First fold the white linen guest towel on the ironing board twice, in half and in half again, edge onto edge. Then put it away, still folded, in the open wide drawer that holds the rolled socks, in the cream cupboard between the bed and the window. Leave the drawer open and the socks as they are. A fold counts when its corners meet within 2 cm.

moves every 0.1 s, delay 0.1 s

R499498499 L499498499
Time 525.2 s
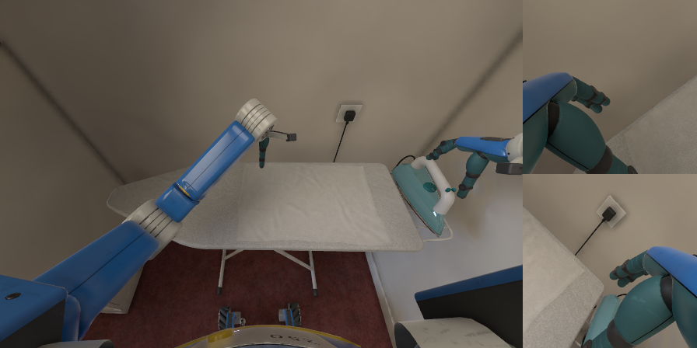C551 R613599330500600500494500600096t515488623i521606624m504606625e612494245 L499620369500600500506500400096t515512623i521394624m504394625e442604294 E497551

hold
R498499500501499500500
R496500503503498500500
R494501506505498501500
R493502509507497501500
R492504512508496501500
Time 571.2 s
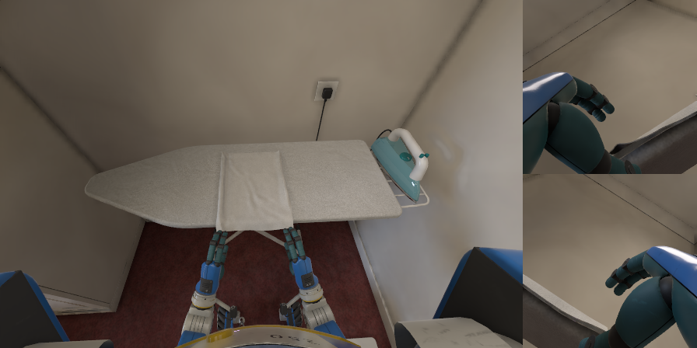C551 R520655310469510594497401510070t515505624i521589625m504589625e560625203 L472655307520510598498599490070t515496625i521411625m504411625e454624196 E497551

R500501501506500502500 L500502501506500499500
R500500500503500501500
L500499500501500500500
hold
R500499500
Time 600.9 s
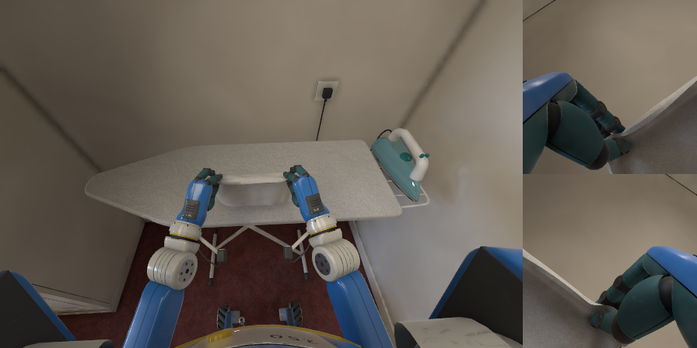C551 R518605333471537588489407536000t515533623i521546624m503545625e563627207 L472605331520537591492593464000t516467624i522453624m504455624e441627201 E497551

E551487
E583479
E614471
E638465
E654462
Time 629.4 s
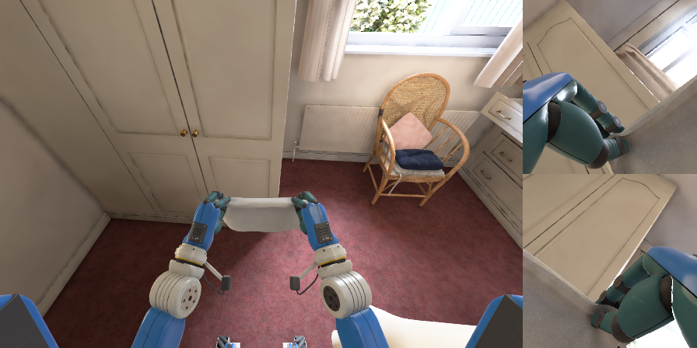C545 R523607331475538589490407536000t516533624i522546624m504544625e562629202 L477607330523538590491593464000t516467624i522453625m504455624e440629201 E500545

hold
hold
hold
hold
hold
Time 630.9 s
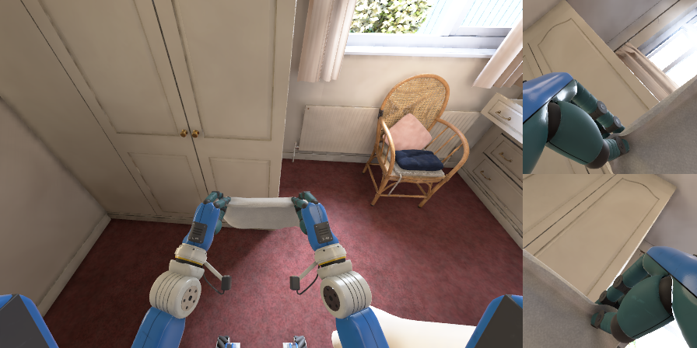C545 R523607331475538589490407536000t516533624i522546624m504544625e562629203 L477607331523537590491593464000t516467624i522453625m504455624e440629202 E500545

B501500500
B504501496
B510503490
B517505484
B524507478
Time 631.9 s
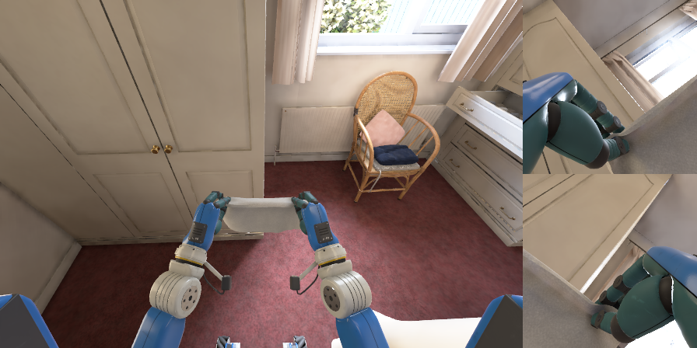C545 R523607331475537589490407536000t516534624i522546624m504544625e562629204 L477607331523537590491593464000t516467624i522453625m504455624e440629203 E500545

B559514445
B563515441
B566515439
B568515436
B571515434
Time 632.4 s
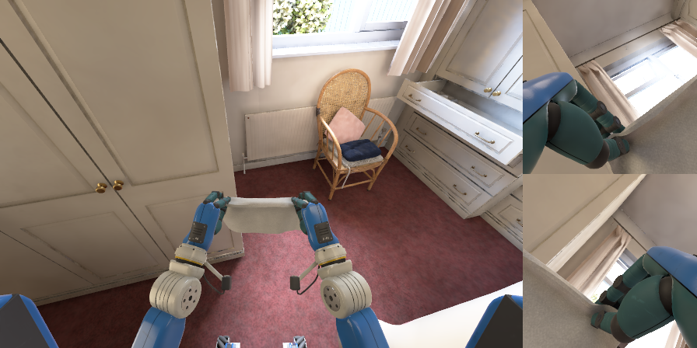C545 R524607331476538589490407536000t516534624i522546624m504544625e563629203 L477607331523537590491593464000t516467624i522453625m504455624e441629202 E500545

B572516433
B572516433
B573516433
B571516434
B570516435
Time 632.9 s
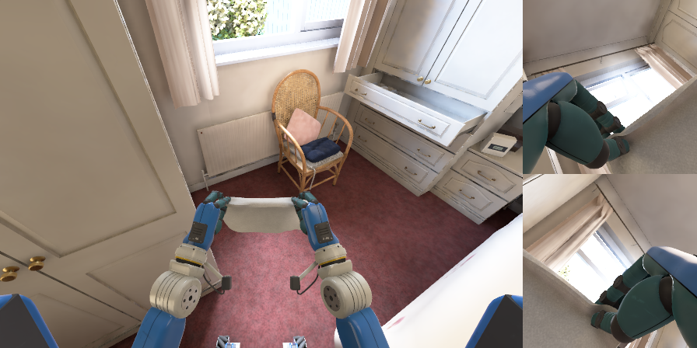C545 R524607331475538589490407536000t516534624i522546624m504544625e563629203 L477607331523537590491593464000t516467624i522453625m504455624e441629202 E500545

B568516437
B565515440
B561514443
B557513446
B553513450
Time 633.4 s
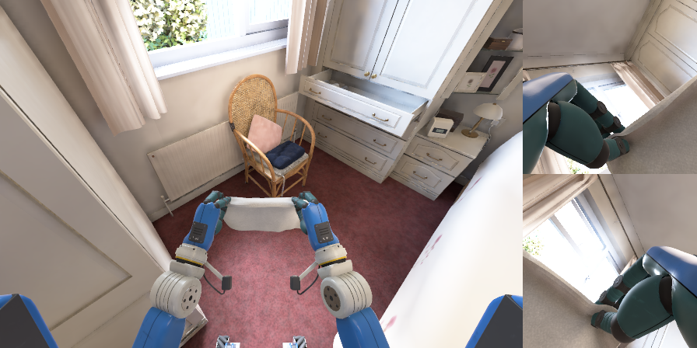C545 R524607331475538589490407536000t516534624i522546624m504544625e564629201 L477607331523537590491593464000t516467624i522453625m504455624e443629197 E500545

B547511456
B542510462
B535509467
B528508473
B522506479
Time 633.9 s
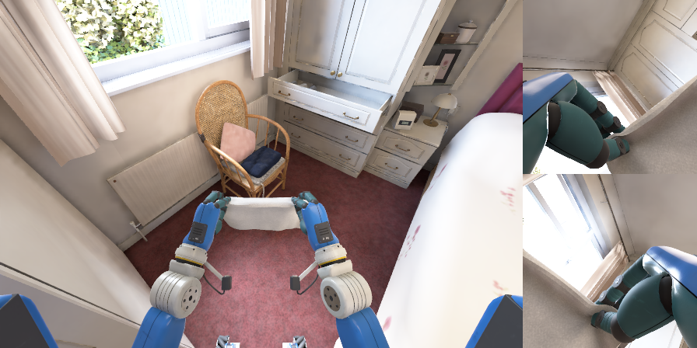C546 R523607331475538589490407536000t516534624i522546624m504544625e563629201 L477608330523538590491593464000t516467624i522453625m504455624e442629199 E500545

B516504485
B508502492
B504501498
B505500499
B511500497
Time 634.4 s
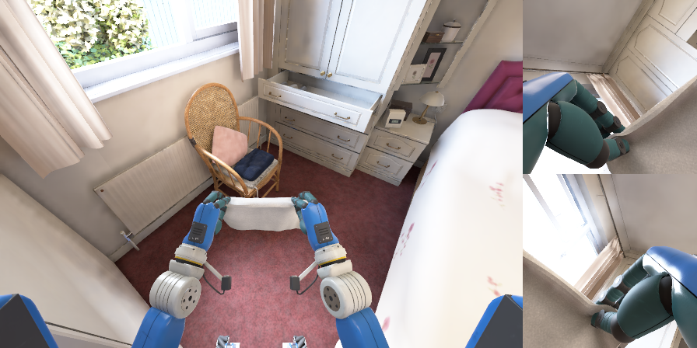C545 R523607331475538589490407536000t516534624i522546624m504544625e562629203 L477607331523537590491593464000t516467624i522453625m504455624e441629202 E500545

B517500495
B524500493
B530500491
B536500489
B541500487
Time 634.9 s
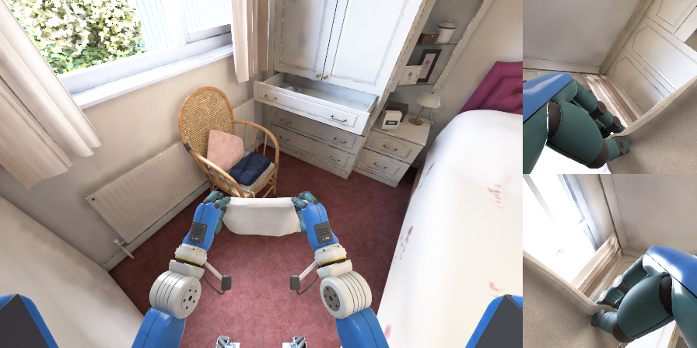C545 R523607331475537589490407536000t516534624i522546624m504544625e562629202 L477607331523537590491593464000t516467624i522453625m504455624e440629200 E500545

B546500486
B551500484
B557500483
B559500482
B563500481
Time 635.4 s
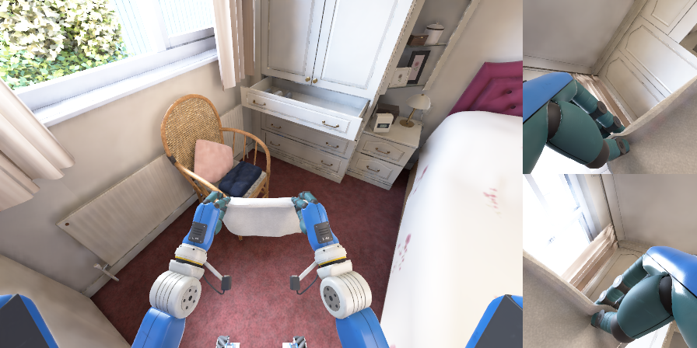C545 R523607331475537589490407536000t516534624i522546624m504544625e562629203 L477607331523537590491593464000t516467624i522453625m504455624e441629202 E500545

B567499479
B569499479
B572500478
B574500477
B575499477
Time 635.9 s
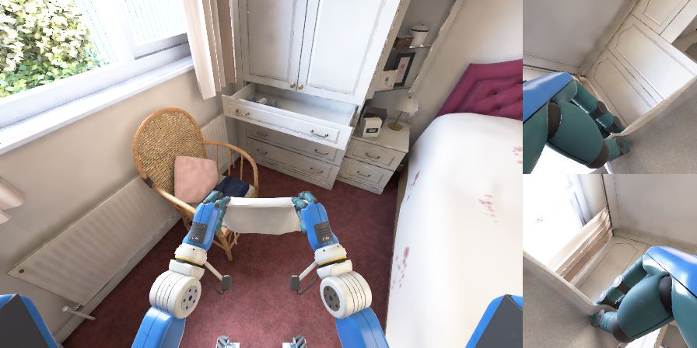C545 R523607331475537589490407536000t516534624i522546624m504544625e562629200 L477607331523537590491593464000t516467624i522453625m504455624e441629198 E500545

B576499477
B575500477
B575500477
B575499477
B574499477
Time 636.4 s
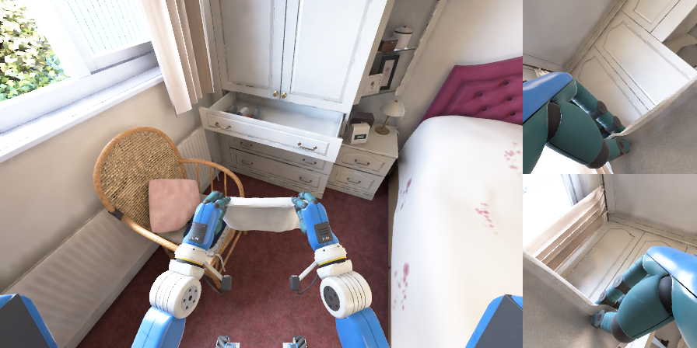C545 R523607331475538589490407536000t516534624i522546624m504544625e562629203 L477607331523537590491593464000t516467624i522453625m504455624e441629202 E500545

B572500478
B570500479
B567499480
B563499480
B560500481
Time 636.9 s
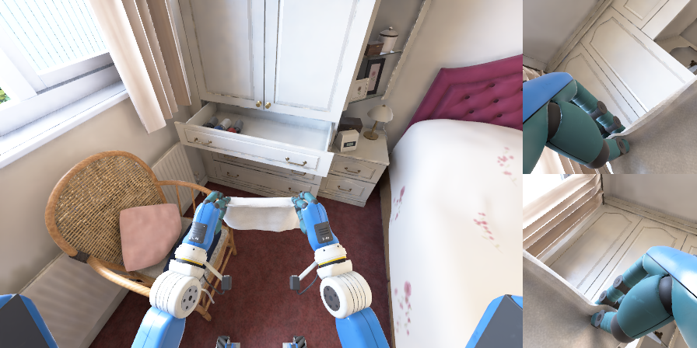C545 R523607331475538589490407536000t516534624i522546624m504544625e562629203 L477607331523537590491593464000t516467624i522453625m504455624e441629202 E500545

B556500483
B551500485
B546500486
B541500487
B535500489
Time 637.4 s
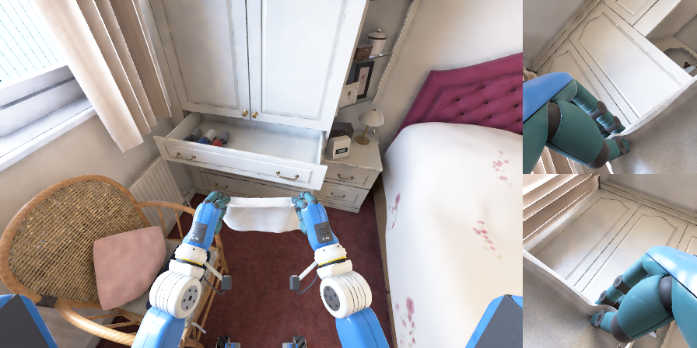C545 R523607331475538589490407536000t516534624i522546624m504544625e562629202 L477607331523538590491593464000t516467624i522453625m504455624e441629201 E500545

B530500491
B524500493
B518500494
B511501496
B505501498
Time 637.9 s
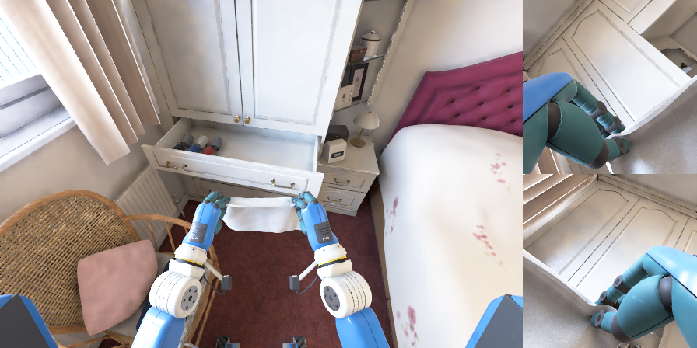C545 R523607331475538589490407536000t516534624i522546624m504544625e562629202 L477607331523538590491593464000t516467624i522453625m504455624e440629200 E500545

B505500499
B510500498
B519502496
B528503493
B538503491
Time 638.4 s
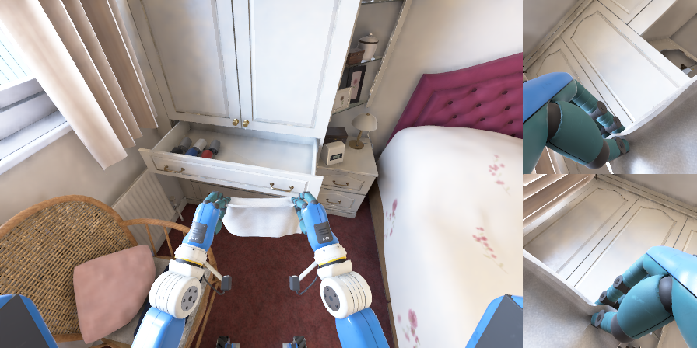C545 R523607332475537590490407536000t516534624i522546624m504544625e561629204 L477607331523537590491593464000t516467624i522453625m504455624e440629203 E500545

B546504489
B552504487
B558505485
B563505485
B566505484
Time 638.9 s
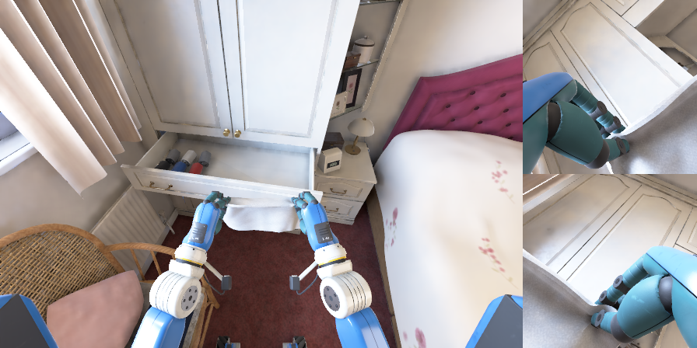C545 R523607331475537589490407536000t516534624i522546624m504544625e562629201 L477607331523537590491593464000t516467624i522453625m504455624e441629199 E500545

B569505483
B572506482
B573506482
B571505483
B569505483
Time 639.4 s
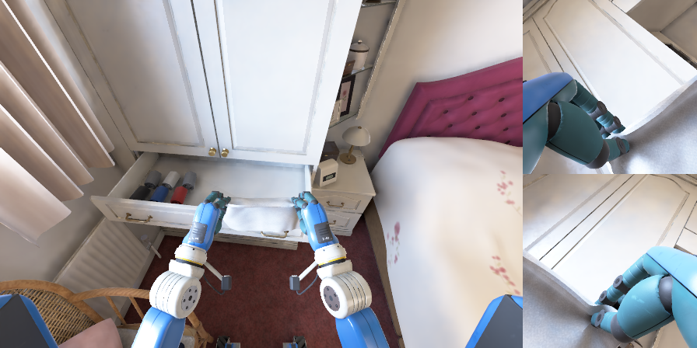C545 R523607331475538589490407536000t516534624i522546624m504544625e563629199 L477607331523537590491593464000t516467624i522453625m504455624e441629198 E500545

B566505484
B561505485
B555505486
B549504488
B542504490
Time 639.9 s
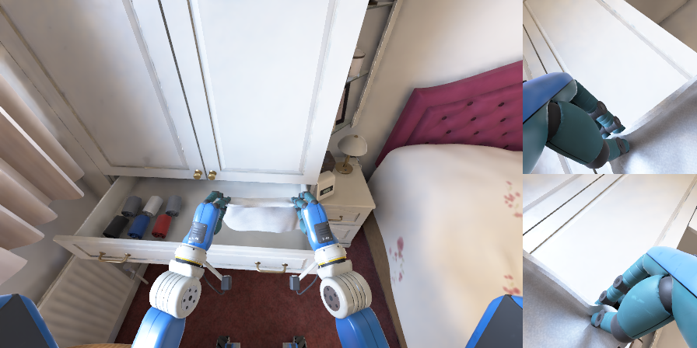C545 R523607331475538589490407536000t516534624i522546624m504544625e562629202 L477607331523538590491593464000t516467624i522453625m504455624e441629201 E500545

B534503492
B525502494
B516501496
B507501498
hold
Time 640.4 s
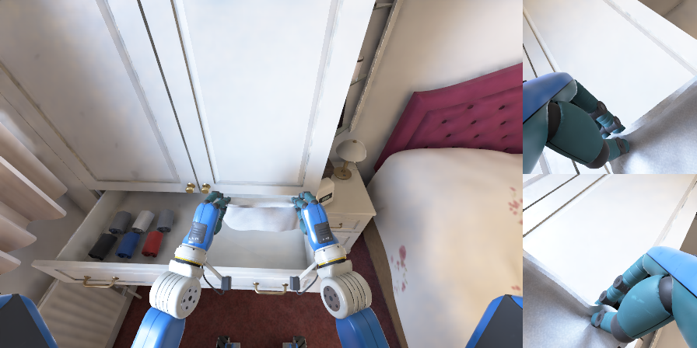C546 R523607331475538589490407536000t516534624i522546624m504544625e562629202 L477607330523538590491593464000t516467624i522453625m504455624e440629201 E500545

hold
hold
hold
hold
hold
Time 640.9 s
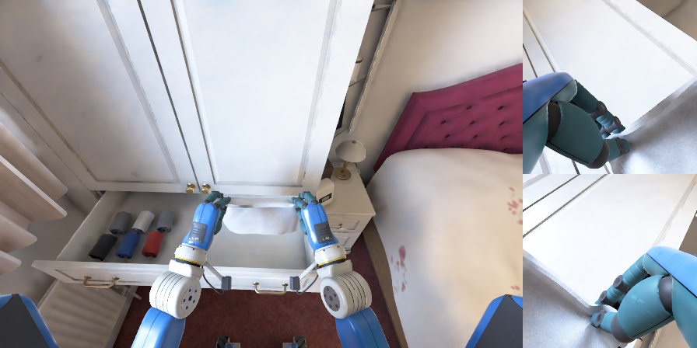C545 R523607331475538589490407536000t516534624i522546624m504544625e562629203 L477607331523537590491593464000t516467624i522453625m504455624e440629202 E500545

hold
hold
hold
hold
hold
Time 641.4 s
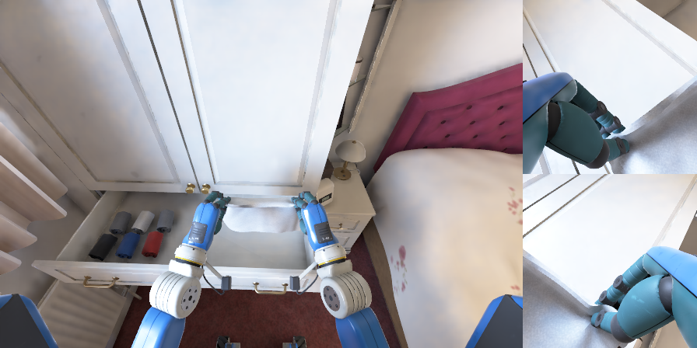C545 R523607331475538589490407536000t516534624i522546624m504544625e562629203 L477607331523537590491593464000t516467624i522453625m504455624e440629202 E500545

hold
hold
hold
hold
hold
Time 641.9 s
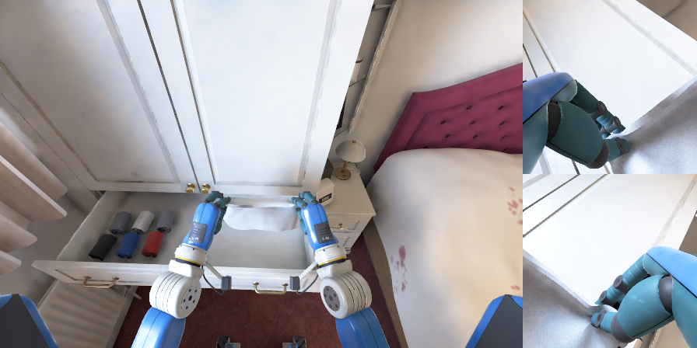C545 R523607331475538589490407536000t516534624i522546624m504544625e562629203 L477607331523537590491593464000t516467624i522453625m504455624e440629202 E500545

hold
hold
hold
hold
hold
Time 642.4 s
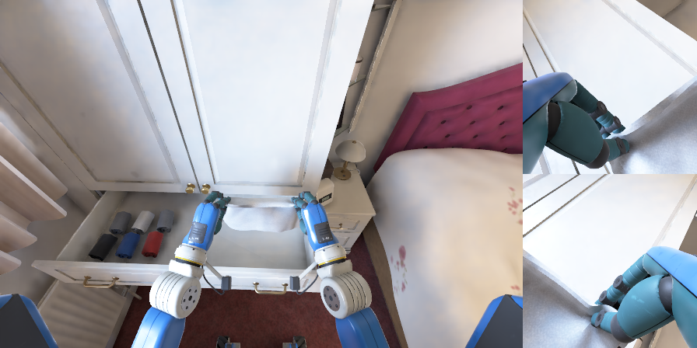C545 R523607331475538589490407536000t516534624i522546624m504544625e562629203 L477607331523537590491593464000t516467624i522453625m504455624e440629202 E500545

hold
hold
hold
hold
hold
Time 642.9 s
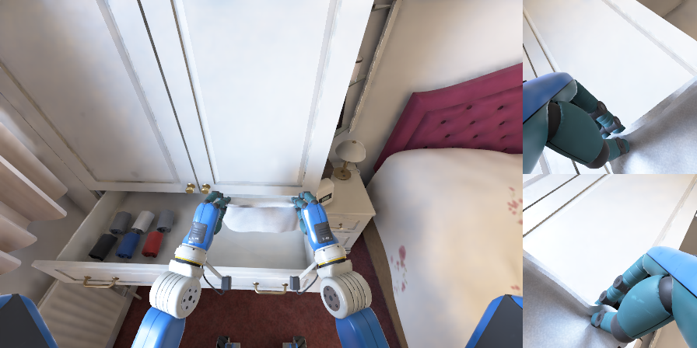C545 R523607331475538589490407536000t516534624i522546624m504544625e562629203 L477607331523537590491593464000t516467624i522453625m504455624e440629202 E500545

hold
hold
hold
hold
hold
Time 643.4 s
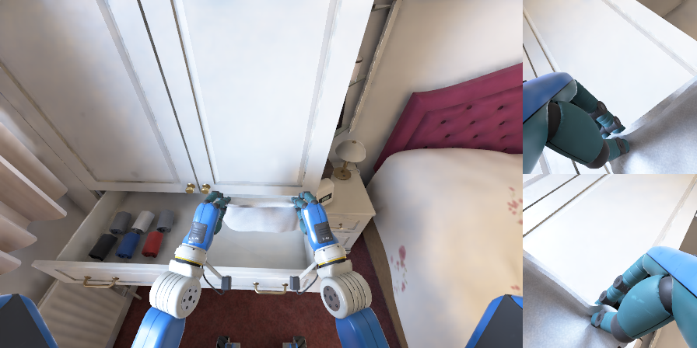C545 R523607331475538589490407536000t516534624i522546624m504544625e562629203 L477607331523537590491593464000t516467624i522453625m504455624e440629202 E500545

hold
hold
hold
hold
R500499500 L500499501
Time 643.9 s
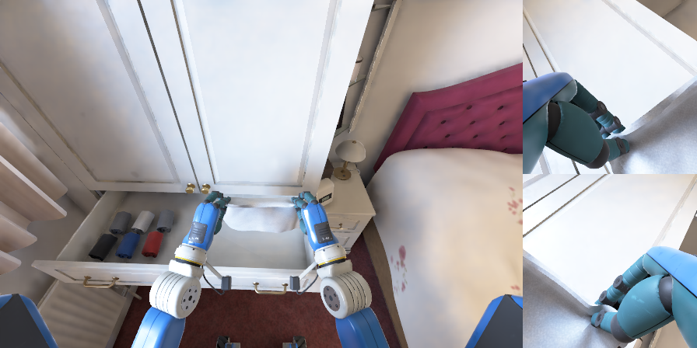C545 R523607331475538589490407536000t516534624i522546624m504544625e562629203 L477607331523537590491593464000t516467624i522453625m504455624e440629202 E500545

R498502507499500500500 L498502508499500500500
R495506516497501499500 L495506517497500501500
R493511526495501499500 L493511527495501502500
R491516531494501498500 L491516534494501502500
R491520535493501498500 L490521538493501502500
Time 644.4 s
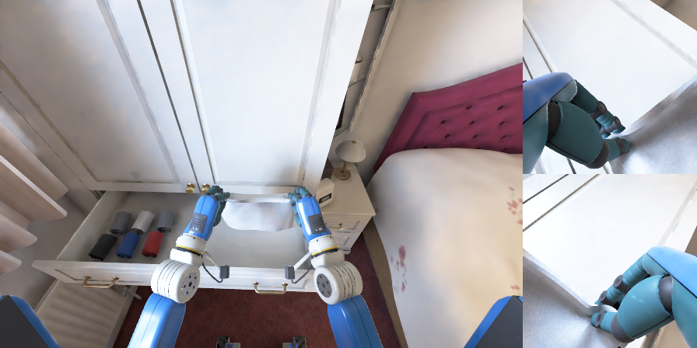C545 R521612340477543587489410541000t516534624i522546624m504544625e556632212 L474612341523543587489590459000t516467624i522453625m504455624e439632212 E500545

R491524536492501498500 L491524538492501502500t501484495i497511495m501504498
R493527535491502498500e490505533 L493526537492501503500t501481493i497513494m501505497
R495530533491502498500e497504533 L495529535491501503500t502478492i497516493m501506497
R498533532491501498500e503503532 L497533533490501503500t502475490i498518491m500507496
R500535530490501498500e506503532 L498535530490501503500t503472488i498519490m500508495
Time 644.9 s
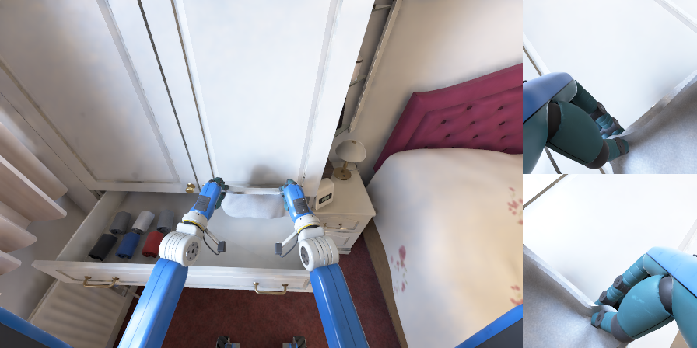C545 R517627358480556580487417554000t516534624i522546624m504544625e552634228 L471627359523556579484583446000t516467624i521454624m506455625e434634230 E500545

R501537528489500497500e506501530 L500537527490500503500t503470487i497520489
R502538524490500497500e503500527 L501538524490500503500
R503541519489500497500e502499522 L502540519490500503500i497520489
R502543512488501497500e501499517 L502542512489500504500
R501543502487500497500e500499510 L501542501487500505500
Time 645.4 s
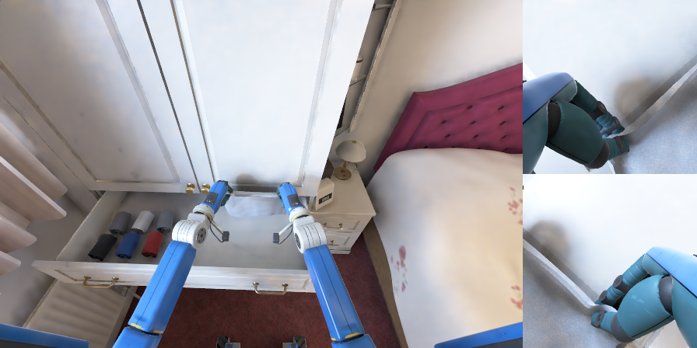C545 R517646369483570570484428568000t516534624i522547624m504544625e554634239 L471646370521569569481572434000t516467624i521453625m505456624e434634240 E500545

R501541492485500496500e500500503 L500541491485500505500
R501534481484500496500e502501496 L500533481484500505500
R500525474483500496500e509501493 L500525474484500505500e502501490
R500520469483500496500e517501492 L500519470483500505500e492500489
R500518468483500496500e522500495 L499519468483500506500e484499491
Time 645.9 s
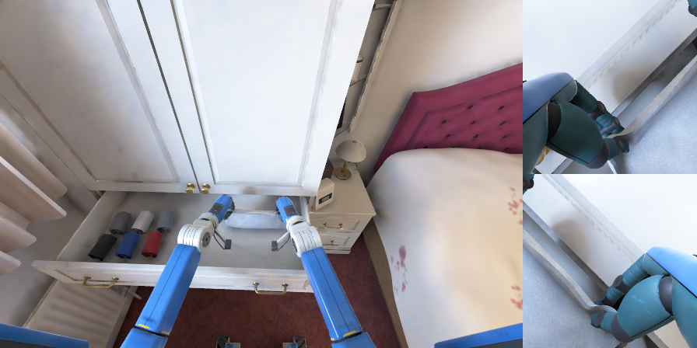C545 R517666360489588546480452585000t516534624i522547624m504544625e556635239 L471666361514588546475548416000t516467624i521453625m505456624e436634239 E500545

R500520471483500496500e525499501 L499519471484500506500e481497497
R500522474482500496500e527498508 L499521475483500506500e479496503
R500522478483500496500e527497515 L499522478483500505500e486497506
R500523479483500496500e526495519 L499523479483500505500e494499506
R501523480483500496500e521495520 L500522480483500505500
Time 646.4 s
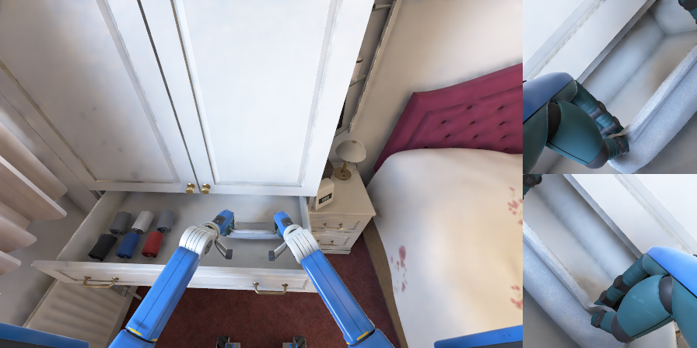C545 R516676348494597522478477595000t516534624i522547624m504544625e566634241 L471676349507597522473523407000t516467624i521453625m505456624e430633239 E500545

R502522480482500496500e511496517 L500521480483500506500
R501521480482499496500 L500520481484500506500
R500521481483499496500 L499520482484501505500
R500518484485500496500i496480489e501497515 L499518484486501504500
R501515487488500496500e506495517 L499514487488500504500
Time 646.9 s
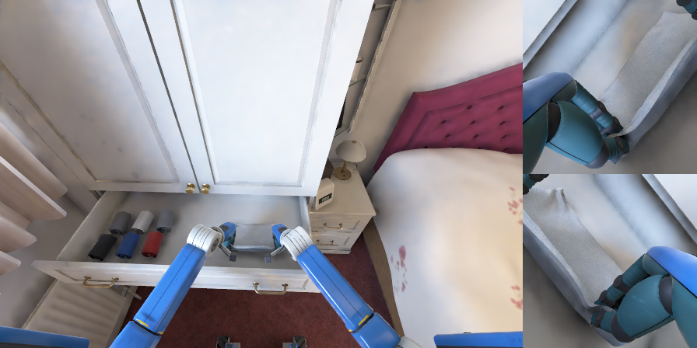C545 R516688338501600494477506597000t516534624i522547625m504544625e570632249 L471688339499600494472493404000t516467624i521453624m505456624e431633243 E500545

R502510490491500497500e506496514 L500509490491500503500
R502507492493500498500 L499506493494500503500
L499503495497501502500
hold
hold
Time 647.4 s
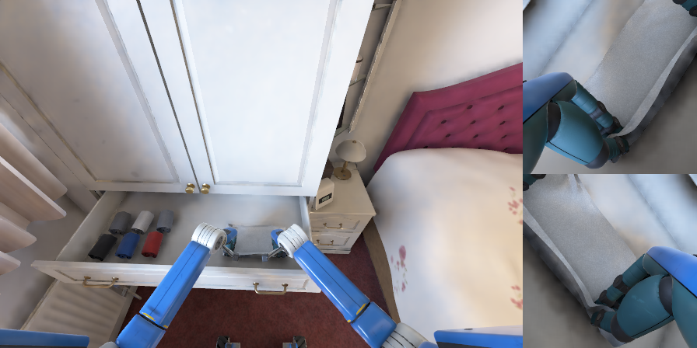C545 R516692334504598482478519596000t516534624i522547625m504544625e571631254 L471692336495598482472481406000t516467624i521453624m505456624e432633246 E500545

R502500498 L499499499500500500500
hold
L499498499
R502499497500499500500t502525489i497483491m501495495 L499498498t502474489i498517491m500505496
Rt500512496i499499499m500506499 L499498497t501487496i500501499m499494500
R502499495t499498500i500513501m500517501 L499499496t500501500i500486501m499486501
R502500494t499492501i500517501m500520502 L499499495t499507501i500482501m499483501
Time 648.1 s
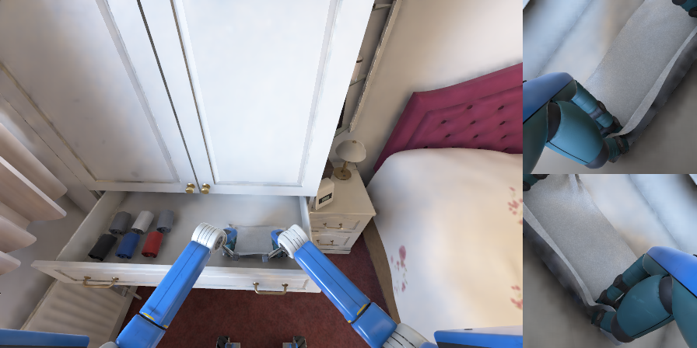C545 R516692334504598482477519596000t516536623i521550625m503548624e571631254 L471692335495598482473481406000t516465623i521451625m505452624e432633246 E500545

R501499493t499489502i499518501m501515501 L499499493t499511501i500482500m500486500
R500498493i499511499m501509500 L500498493t499508501i500490500m500489501
R500497492t500497500i500503499m501503500 L500497492t500503500i500497500m500494501
R500498492 L501497492
R499497492 L500497492
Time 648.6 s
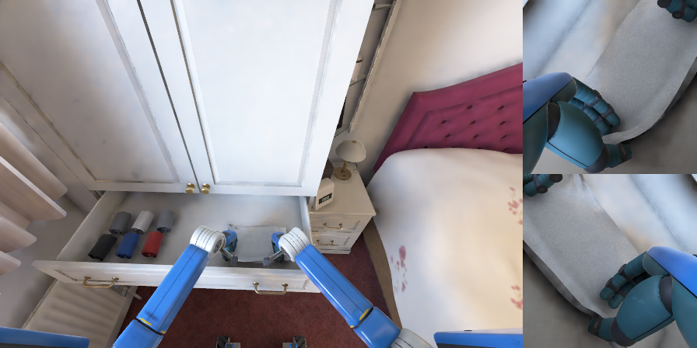C545 R517692331504598482477519596026t515526624i521568625m504567625e572632251 L470692332495598482472481406026t515474624i521433625m504433625e431633243 E500545

R499497492 L500497492
R499495492 L500494493
R500491494 L500490494
R500483498 L500483498
R500474504 L501476503
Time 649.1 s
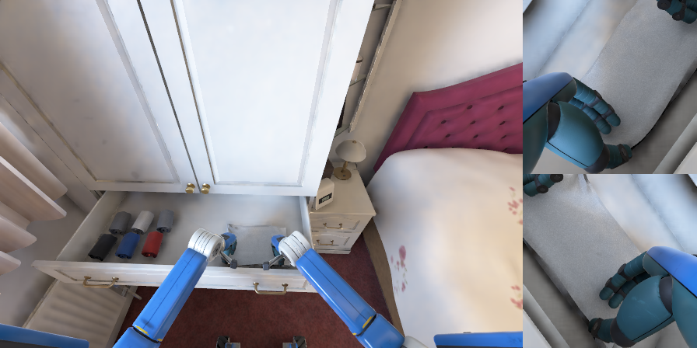C545 R516689328504598482477519596025t515527624i521567625m504567625e573632249 L470689329495598482472481406025t515474624i521433626m504433626e430633240 E500545

R500466510 L501467510
R501461517 L501460517
R501466516 L501465517
R500481509 L501481509
hold
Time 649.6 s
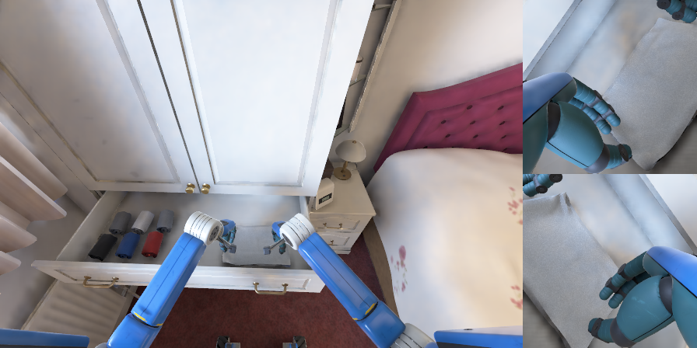C545 R516674334504598482477519596025t515527624i521567625m504567625e573630255 L470674335495598482472481406025t515474624i521433626m504433626e430632247 E500545

hold
hold
hold
hold
R507486500503500501500 L496486500504500499500
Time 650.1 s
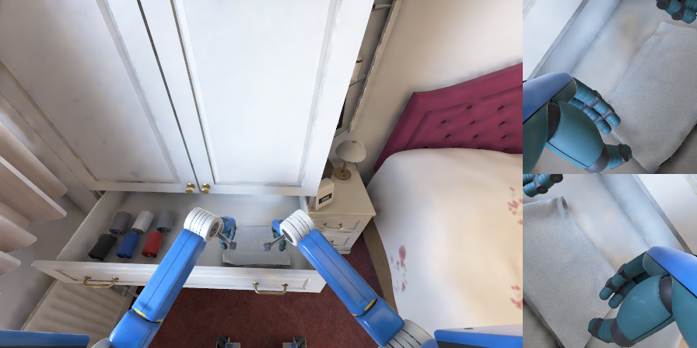C545 R516673334504598482477519596025t515527624i521567625m504567625e573630256 L470673335495598482472481406025t515474624i521433626m504433626e430632248 E500545

R514472500507500502500 L491472501508500498500
R521460500512500502500 L487460502511500497500
R524455500514500503500 L486456502513500496500
R526454501514500503500 L486454502513500496500
R525455502513500503500 L486455503513500496500
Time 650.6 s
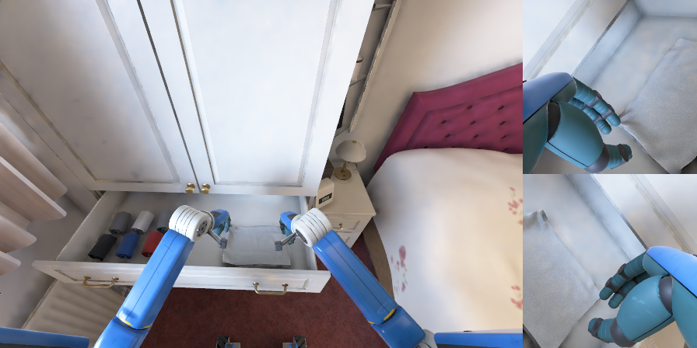C545 R525657336500600498477502597025t515527624i521567625m504567625e583629249 L465657337499600498472498404025t515474624i521433626m504433626e424631243 E500545

R521461502511500503500 L488461503511500496500
R518467501509500502500 L489467502510500497500
R513475501507500501500 L492475501507500498500
R509482500506500501500 L494482500505500499500
R505490500 L497490500
